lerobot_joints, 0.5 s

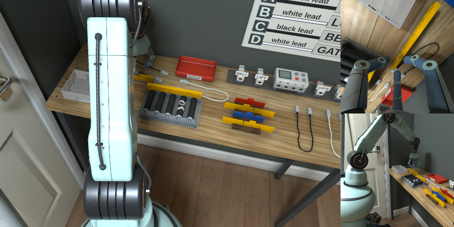R joints 7 25 93 3 51 10, 501 -63 886, 1 1 -100, 95 -32 1, 36, tips 0 -27 146, 22 13 146, -23 13 147. Torso joints 195. Base. Camera -276 -68 1612, 60 -10 -80, -12 -99 3
{"j1.pos": 7.4, "j2.pos": 24.7, "j3.pos": 93.5, "j4.pos": 2.9, "j5.pos": 50.9, "j6.pos": 9.8, "grip.pos": 26, "thumb_x.pos": 0.0, "thumb_y.pos": -26.7, "thumb_z.pos": 146.4, "index_x.pos": 22.2, "index_y.pos": 12.8, "index_z.pos": 146.4, "middle_x.pos": -22.5, "middle_y.pos": 13.3, "middle_z.pos": 146.5, "t1.pos": 194.6, "forward.pos": 0.0, "left.pos": 0.0, "turn_left.pos": 0.0}

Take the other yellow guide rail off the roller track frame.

{"j1.pos": 19.7, "j2.pos": 19.7, "j3.pos": 103.1, "j4.pos": 4.5, "j5.pos": 47.9, "j6.pos": -3.1, "grip.pos": 25, "thumb_x.pos": 0.0, "thumb_y.pos": -26.7, "thumb_z.pos": 146.0, "index_x.pos": 22.4, "index_y.pos": 12.8, "index_z.pos": 146.4, "middle_x.pos": -22.7, "middle_y.pos": 13.3, "middle_z.pos": 146.5, "t1.pos": 194.6, "forward.pos": -0.1, "left.pos": 0.0, "turn_left.pos": 0.0}
